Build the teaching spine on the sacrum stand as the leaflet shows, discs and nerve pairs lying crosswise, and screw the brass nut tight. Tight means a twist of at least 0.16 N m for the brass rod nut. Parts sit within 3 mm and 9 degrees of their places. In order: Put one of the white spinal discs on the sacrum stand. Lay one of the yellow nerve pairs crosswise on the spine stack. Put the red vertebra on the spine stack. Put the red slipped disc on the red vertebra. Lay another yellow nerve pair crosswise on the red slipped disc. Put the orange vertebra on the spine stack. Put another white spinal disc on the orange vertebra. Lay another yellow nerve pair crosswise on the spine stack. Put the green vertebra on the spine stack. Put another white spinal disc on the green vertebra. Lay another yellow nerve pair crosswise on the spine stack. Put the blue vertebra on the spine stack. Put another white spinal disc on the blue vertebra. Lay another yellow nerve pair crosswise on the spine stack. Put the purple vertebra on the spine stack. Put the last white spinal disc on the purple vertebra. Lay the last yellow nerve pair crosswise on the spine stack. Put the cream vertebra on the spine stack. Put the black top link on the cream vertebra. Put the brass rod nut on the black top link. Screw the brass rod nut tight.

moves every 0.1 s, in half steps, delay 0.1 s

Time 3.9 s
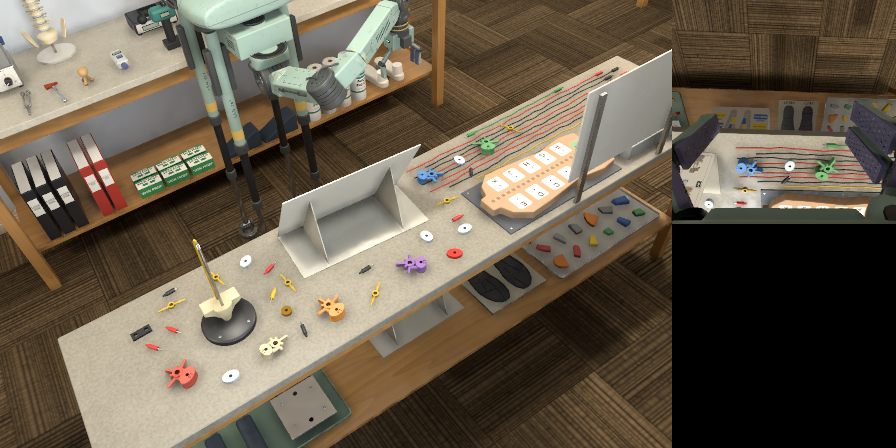C545 R523763681500600500583500556120e466736620

hold
R500494500
R500480500e500482500
R500464500e500464500
R500456500e500456500
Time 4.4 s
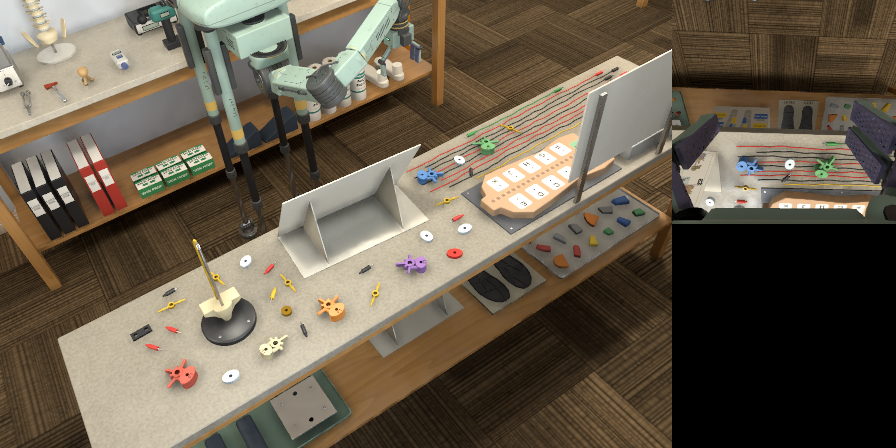C545 R523758681500600500583500556120e466732620

R500462500e500460500
R500472500e500468498
hold
hold
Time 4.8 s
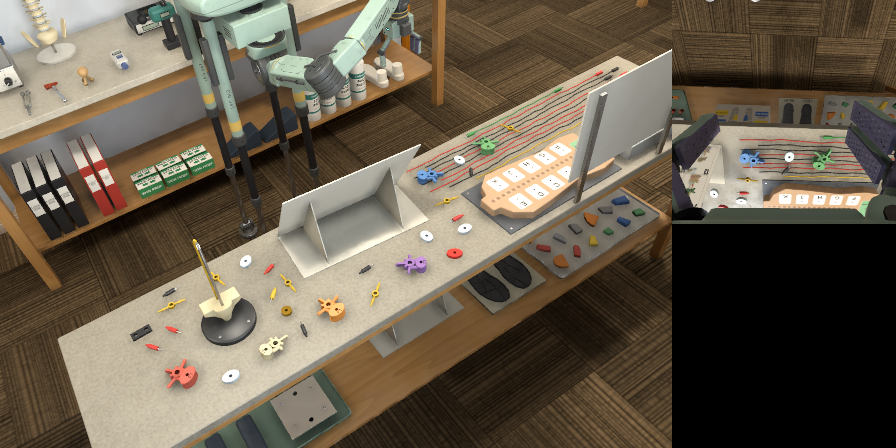C545 R523752681500600500583500556120e466725620

hold
hold
hold
R497496486500510500500e480482494
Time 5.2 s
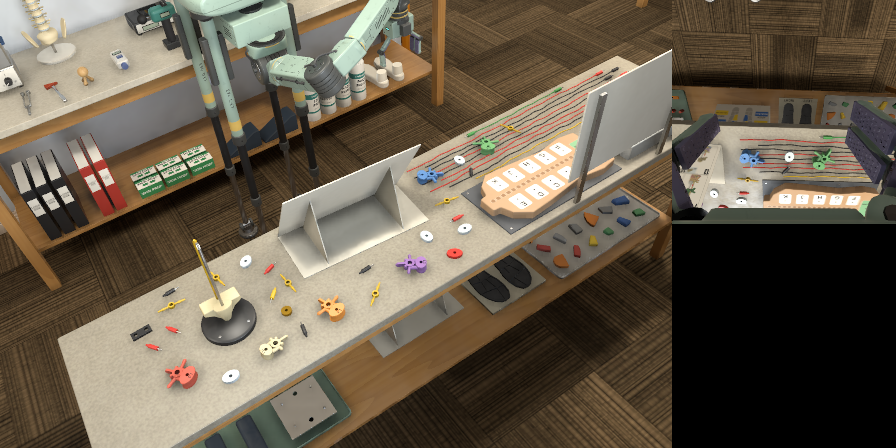C545 R523753681500600500583500556120e466726620

R493494467500522500493e458466486
R486490440500536500500e442470475
R482486420500548500488
R480486410500556500500
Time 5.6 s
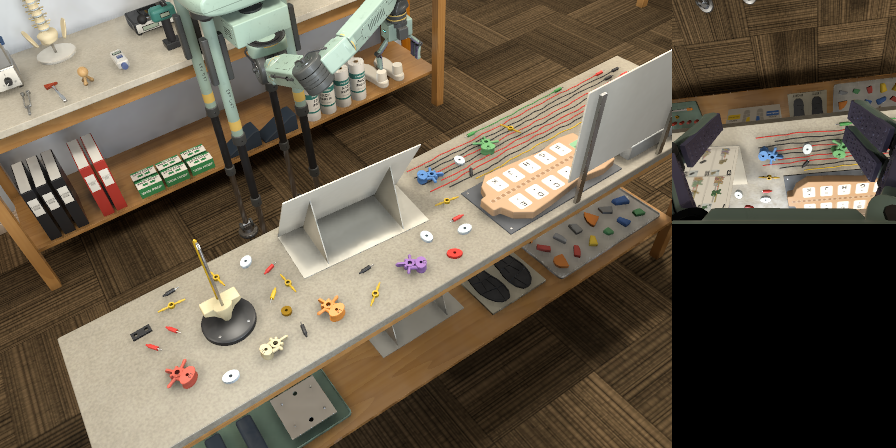C545 R520751670500600500594500533110e455720616

R479484406500560500493
R478484411500556500500
R480484410500556500492
R479486408500558500500
